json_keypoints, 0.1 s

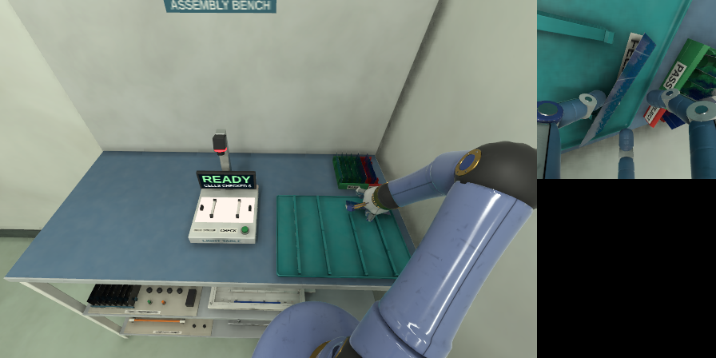R 576 -218 44, 55 -16 -82, 79 -23 57, 52, tips 0 -34 146, 30 17 146, -29 17 146. Base. Head 0 46. Camera 21 151 738, 70 0 -72, 0 -100 0
{"arm": {"points": [509.9, -199.0, 142.0, 547.6, -210.0, 23.0, 604.2, -226.6, 64.3], "thumb": [0.0, -34.2, 146.4], "index": [29.7, 16.8, 146.4], "middle": [-29.2, 16.6, 146.2]}, "base": [0.0, 0.0, 0.000], "head": [0.000, 0.798]}

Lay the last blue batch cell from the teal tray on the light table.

{"arm": {"points": [510.9, -198.9, 145.7, 548.7, -210.0, 26.7, 605.3, -226.6, 68.1], "index": [29.8, 16.9, 146.5], "middle": [-29.2, 16.6, 146.3]}, "base": [0.0, 0.2, 0.000]}
